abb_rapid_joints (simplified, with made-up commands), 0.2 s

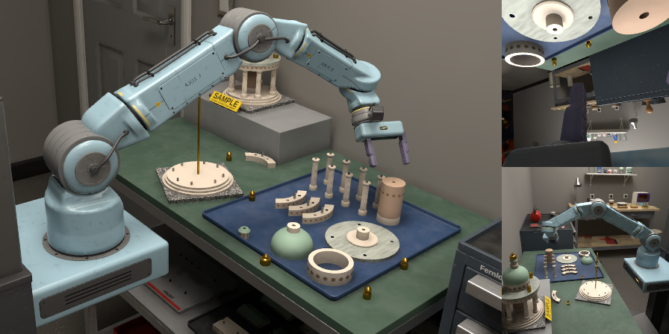R joints 8 55 -5 65 -61 88 -89, 655 -228 165, -26 -58 -77, 91 -41 0, 72. Torso joints 530. Camera -429 -1001 729, 61 67 -42, 75 -66 5
MoveAbsJ [7.8,55.3,-5.1,64.6,-61.3,88.1,-88.5], v10, fine, tool0;
g_MoveTo 72.0;
Set_torso [530.0];

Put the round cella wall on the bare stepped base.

MoveAbsJ [6.6,58.3,-6.5,63.5,-65.4,82.8,-89.0], v150, fine, tool0;
